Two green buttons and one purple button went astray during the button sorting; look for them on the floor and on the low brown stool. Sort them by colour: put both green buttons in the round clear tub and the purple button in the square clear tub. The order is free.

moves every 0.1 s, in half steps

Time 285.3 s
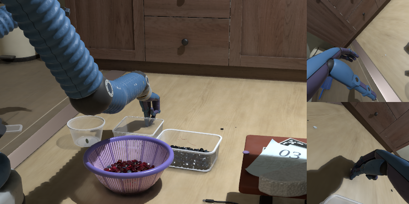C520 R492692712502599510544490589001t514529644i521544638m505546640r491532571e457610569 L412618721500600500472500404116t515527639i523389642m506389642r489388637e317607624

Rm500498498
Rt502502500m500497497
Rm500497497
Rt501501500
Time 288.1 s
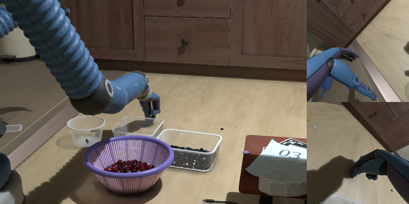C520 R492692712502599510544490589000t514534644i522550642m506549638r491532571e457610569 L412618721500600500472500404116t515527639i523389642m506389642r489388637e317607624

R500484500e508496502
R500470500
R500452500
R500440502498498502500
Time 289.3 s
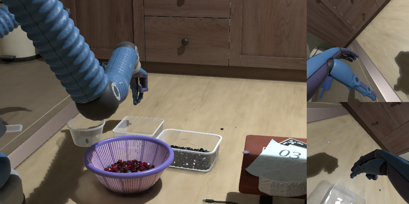C520 R480667706501600501537499593000t514534644i522550642m506548638r491532571e462611561 L412618721500600500472499404116t515527639i523389642m506389642r489388637e317607624

R482492490
R493494496
hold
hold
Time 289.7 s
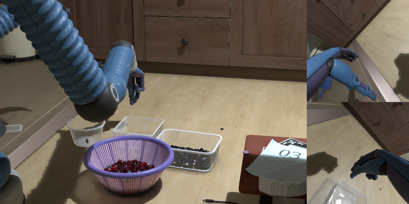C520 R477666705500600499536501593000t514534644i522550642m506548638r491532571e461612560 L412618721500600500472500404116t515527639i523389642m506389642r489388637e317607624

R485494491
R467494479
R449494469502498500500
R438492461502496498500
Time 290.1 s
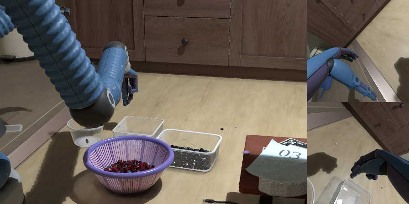C520 R470666700500600500536500593000t514534644i522550642m506548638r491532571e459614556 L412618721500600500472500404116t515527639i523389642m506389642r489388637e317607624

R428494453502494498500e483520452
R420494449502492500500
R418494449502492500500
R416492451502494498500
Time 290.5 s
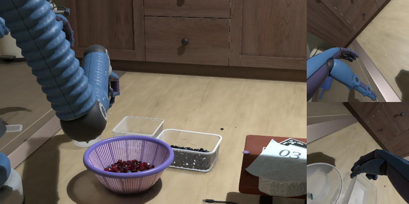C520 R455665691500600502531498595000t514534644i522550642m506548638r491532571e455619545 L412618721500600500472500404116t515527639i523389642m506389642r489388637e317607624

R418494449502494498500
R420502449
R433526458
R449552471500498500500
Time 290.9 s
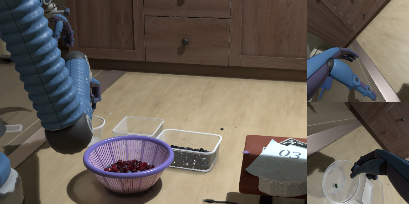C520 R439667681501600503529497596000t514534644i522550642m506548638r491532571e447622535 L412618721500600500472500404116t515527639i523389642m506389642r489388637e317607624

R473570484
R489576494
R498566500e491500502
R500554500500500500500e495500505
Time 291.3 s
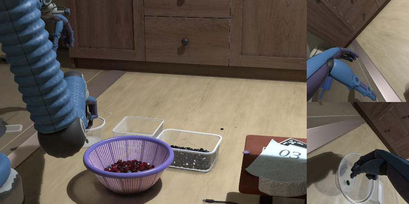C520 R435684679501600503528497596000t514534644i522550642m506548638r491532571e443624533 L412618721500600500472500404116t515527639i523389642m506389642r489388637e317607624

R502536500e495500505
R500526498e495502505
R500510500
hold
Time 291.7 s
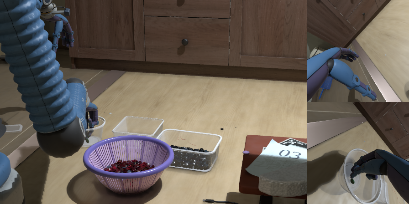C520 R435689679501600503528497596000t514534644i522550642m506548638r491532571e442624533 L412618721500600500472500404116t515527639i523389642m506389642r489388637e317607624

R500496500
hold
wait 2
Rt503484501m499491500
Rt504475501
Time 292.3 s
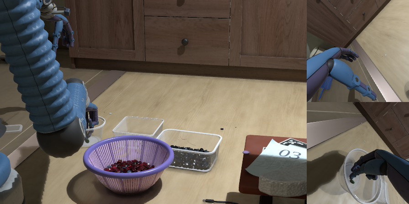C520 R435689679501600503528497596003t515530644i522550642m506546638r491532571e442624533 L412618721500600500472500404116t515527639i523389642m506389642r489388637e317607624

Rt505475500m499491500
Rt500493500m500499500
Rt497508500m501503500
Rt497513500m501505500
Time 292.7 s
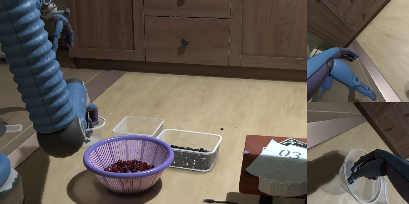C520 R435689679501600503528497596015t516516645i522550642m506541638r491532571e442624533 L412618721500600500472500404116t515527639i523389642m506389642r489388637e317607624

Rt498510500
Rm500502500
hold
hold
R500472500
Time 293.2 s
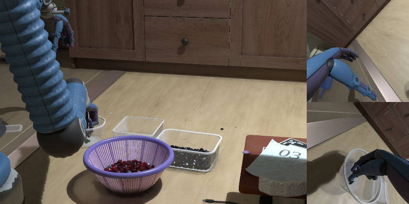C520 R435689679501600503528497596009t515523645i522550642m506544638r491532571e442624533 L412618721500600500472500404116t515527639i523389642m506389642r489388637e317607624

R500444500
R500416500
R501400496
R505390493
